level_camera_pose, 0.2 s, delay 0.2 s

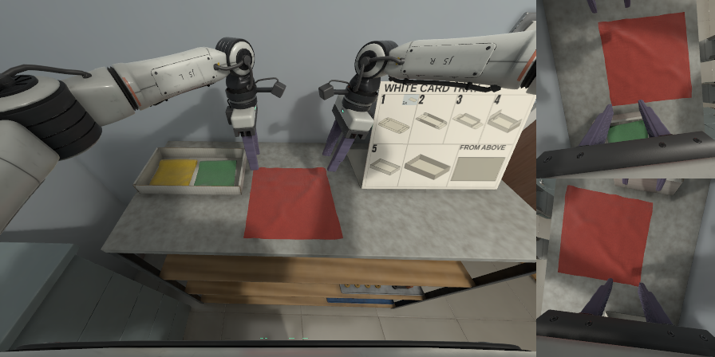R 184 373 405, -11 99 -3, 0 3 100, 58. L -40 370 408, 10 99 -4, -1 -4 -100, 58. Base. Head 0 49. Camera 1352, 0 75 66, 100 0 0
R546593351489599497500503600058 L490593352510599496499496400058 B500500500 E500500

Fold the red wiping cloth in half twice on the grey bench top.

R545596340489599498500502600048 L490595341510599497499497400054
